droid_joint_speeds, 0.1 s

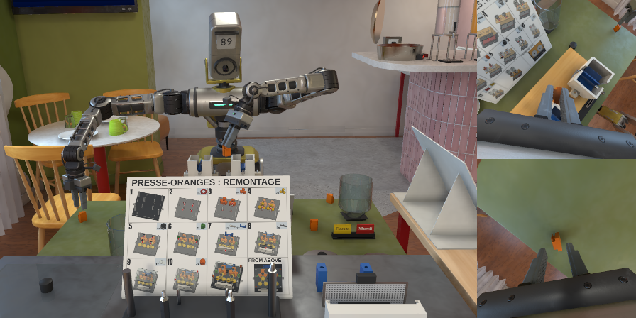R joints 91 82 -116 80 95 -65 -151, 370 -551 70, 0 0 -100, 54 84 0, 35. L joints 118 39 -101 119 99 -56 20, 410 27 323, 29 -44 -85, -87 -49 -5, 14. Torso joints 351. Base. Camera 1909 116 762, -95 -3 -31, -3 100 -2

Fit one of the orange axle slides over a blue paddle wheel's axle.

[0.00, 0.00, 0.00, 0.00, 0.00, 0.00, 0.00, 0.68, -0.19, -0.57, 0.38, -0.09, 0.41, -0.03, -0.54, 0.93, 0.000, 0.000, 0.000, 0.00]
